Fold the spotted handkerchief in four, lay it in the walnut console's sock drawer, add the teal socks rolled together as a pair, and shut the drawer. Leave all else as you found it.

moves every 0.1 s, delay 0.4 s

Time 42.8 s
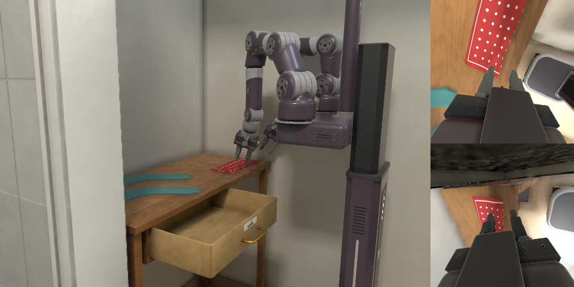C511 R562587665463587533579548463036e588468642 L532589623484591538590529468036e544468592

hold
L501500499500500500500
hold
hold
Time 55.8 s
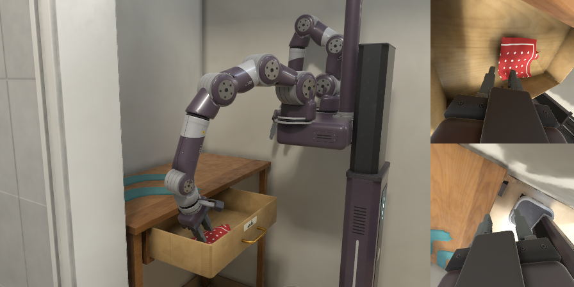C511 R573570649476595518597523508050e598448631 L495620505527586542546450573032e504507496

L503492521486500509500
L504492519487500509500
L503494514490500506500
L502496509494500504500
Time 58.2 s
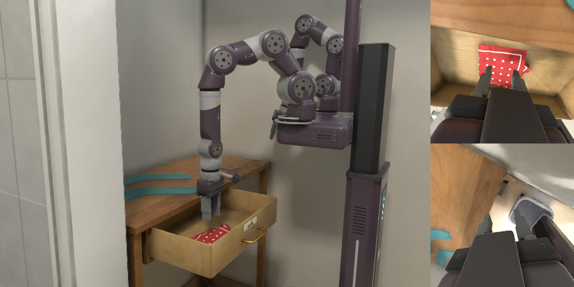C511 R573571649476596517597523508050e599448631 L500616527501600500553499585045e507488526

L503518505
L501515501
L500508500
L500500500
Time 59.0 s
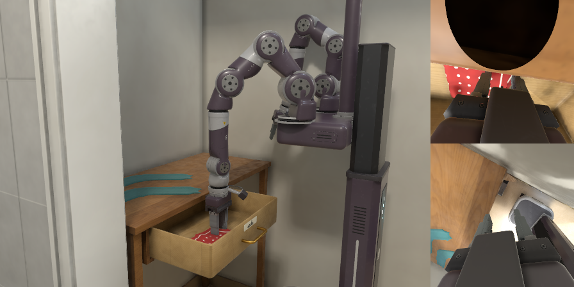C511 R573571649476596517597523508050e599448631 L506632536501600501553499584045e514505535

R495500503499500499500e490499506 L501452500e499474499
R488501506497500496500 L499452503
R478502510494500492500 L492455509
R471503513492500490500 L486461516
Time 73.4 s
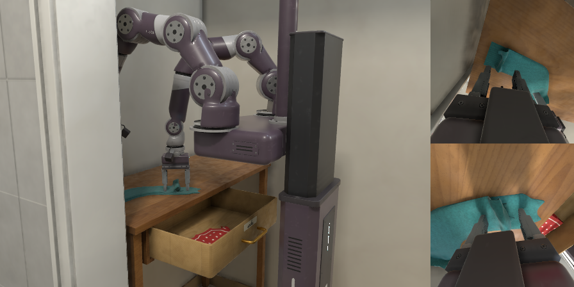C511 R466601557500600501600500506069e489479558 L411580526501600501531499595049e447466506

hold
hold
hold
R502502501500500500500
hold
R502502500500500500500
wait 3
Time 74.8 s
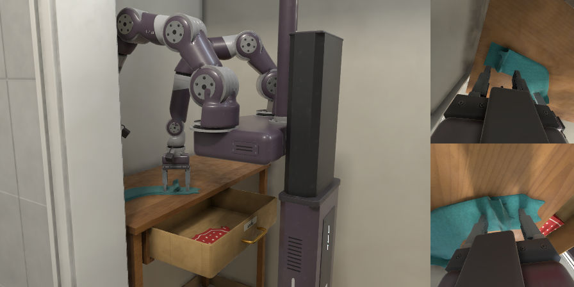C511 R466601557499600500600501507069e489479558 L411580526501600501531499595049e447466506

R497502500500500500490 L500496505500482501500
R496502500 L500496505500482500500
R497502500500500499493 L499496506500482500505
R496502500 L499496506500481500500
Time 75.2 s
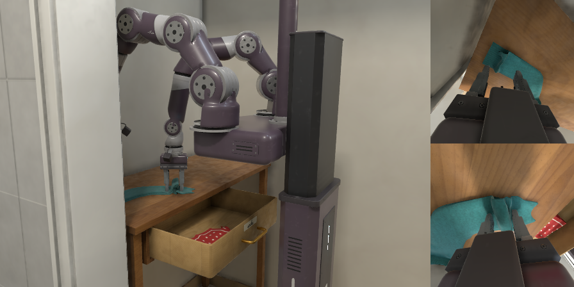C511 R464601558499600500600501507041e489479558 L411579527501600501515499599055e448466507

R496502500500500500490 L499496506500481500500
R496502500500500500490 L500496505500482500500
R497502500500500499494 L500496505500482500504
R496502500 L499496505500482500500
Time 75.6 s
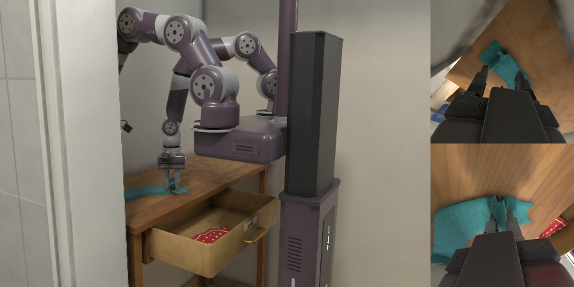C511 R462601557499600500600501507024e488480558 L411578530500600501487499599060e448466508

R496502500500500500495 L499496505500482500503
R495503500500500500495 L500496506500482501500
R495503500 L500496506500482501500
R497502500 L500497505501482500500
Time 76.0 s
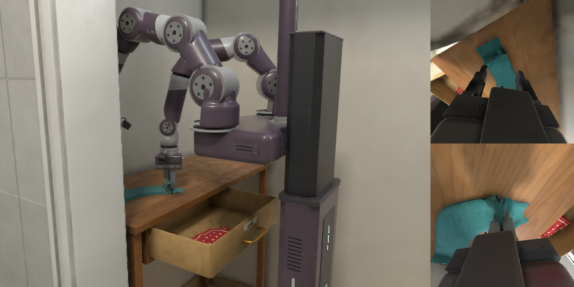C511 R460601557499600500600500507009e487480558 L410576532500600501459499591064e449465509

R499501500 L499497505501482500504
R499499500 L500497504500482500500
R499497500500500501500 L502497504500481500500
R498494500500500503500 L502498503500481500500
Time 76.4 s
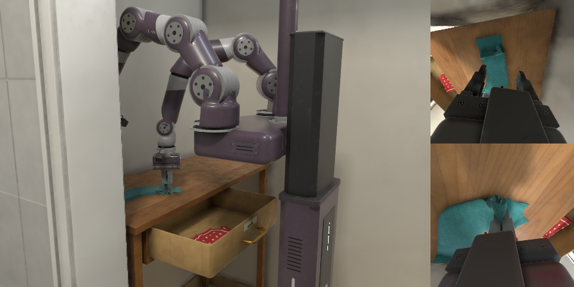C511 R458601557500600500600500507008e487481558 L410575535499600501435499576067e449465510

R498490500500500505500 L503498502500482500503
R495484501500500509500 L503499501500482501500
R491480501500500512500 L503499501500482501500
R489480501500500515500 L504499502500482500500
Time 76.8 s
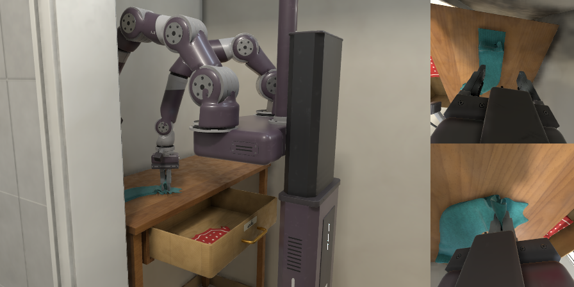C511 R457601557499600500600501507008e487481558 L409574536500600501416499554071e450465511

R486481500500500517500 L504499502500482500503
R486483499500500517500 L503499502500482500500
R489487499500500516500 L502499502500483500500
R494492500500500510500 L502499501500490501500
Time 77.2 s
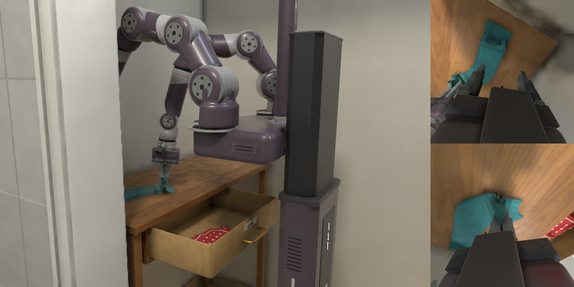C511 R454594558487599500599513507008e491475558 L410574537499600501404499528074e450464511

R499497500500500504500 L501499500500497501500
Re553529501
R501501497499500503500 L501499500500497500500
R503503499500500510500 L503499501500489500500
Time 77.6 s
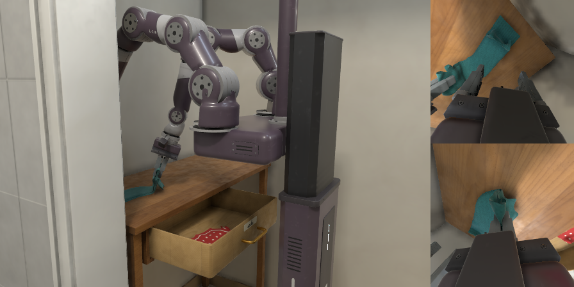C511 R448587557462593500592538507008e496470558 L411574538499600500400499501077e451464512

R508507502501500513500 L503499501501484500503
R513512502500500512500 L503499502502484502500
R517516501500500508500 L502499502503487505500
R519516501500500504500 L500499502506492508500
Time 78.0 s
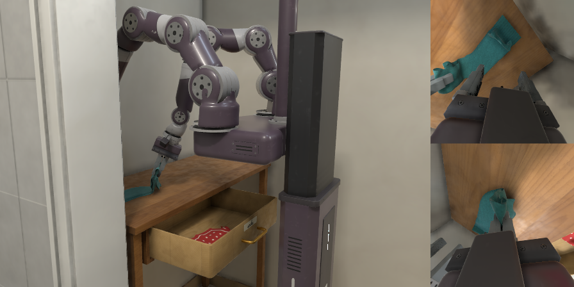C511 R448587557458591499591542506008e497471558 L411574538499600500400499496077e451464512

R519514501500500502504 L498499503508496511505
R517511500 L498498503509498514500
R513508500500500500510 L498498502510500515503
R509504500500500500507 L498498502509500514500
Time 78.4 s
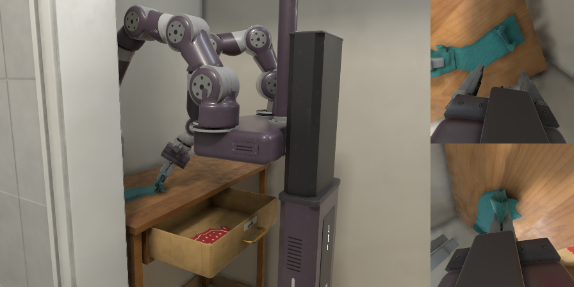C511 R454593558444583500582556506008e497479558 L412574539493600504404495472080e453462511

R506500500500500500507 L498497502508500513503
R506496501500500498500 L498497503508500512500
R507492500500500496500 L499497502508500512500
R507490500501500495505 L502498502507500511500
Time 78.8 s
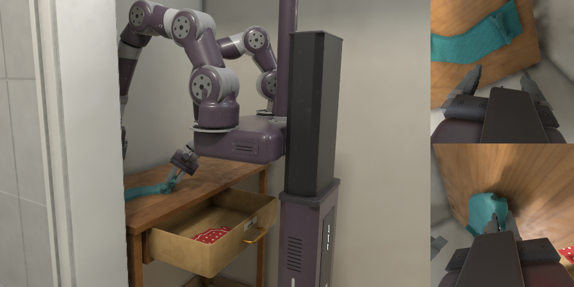C511 R459598558443582500582557506018e497482558 L410573540475596516407481468088e456460509

R507489501501500494500 L502499503506500510500
R507487502500500493500 L499499501505500509500
R509486503501500492507 L498498499505500508503
R510484507503498491500 L499497500505500508500
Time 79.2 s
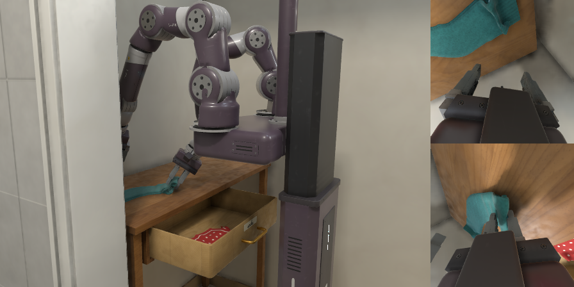C511 R462596558445584499583555506025e498480558 L409572541458587528412469464091e465465503

R511482513504495489510 L501498501504500507500
R510482521505492487500
R508483527507489487510 L501499500501500501500
R507485527506489489500 L504500500502501500500
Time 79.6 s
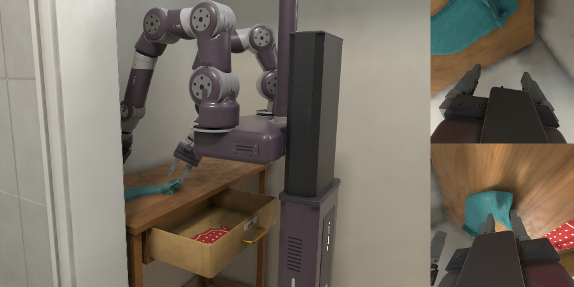C511 R465591559454589501589546507037e501472559 L408572541447577534417460461092e467467502

R505486524504490490500 L508501501502502499500e522514485
R505488520503491491500 L509501502502502498500e528519482
R505494511 L507500501e513509492
Re489498505 Le502501500
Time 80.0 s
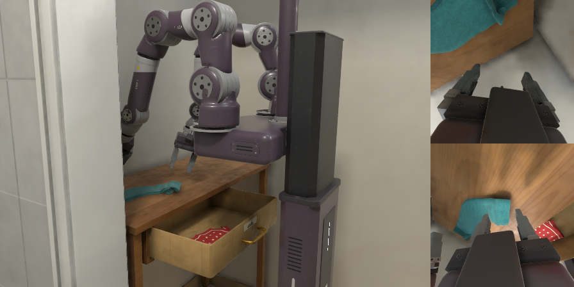C511 R469584568470595504593529521057e504462564 L408572542442572537420456460094e468468502

Re487498503 Le501501500
R501500501500500500500e488498503 Le501500499
R501500500e489498502 Le500500500
Re490498502 Le500500501
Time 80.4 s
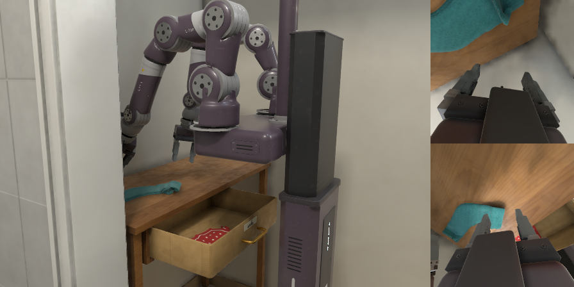C511 R471578576481598505593517533057e501456569 L411572542444572541418459460094e475473497

hold
Re493499501 Le500500501
R500499501500500500511 L502499500501501500500
R502497504500498498500e499500501 L506501501502502499500e496497502
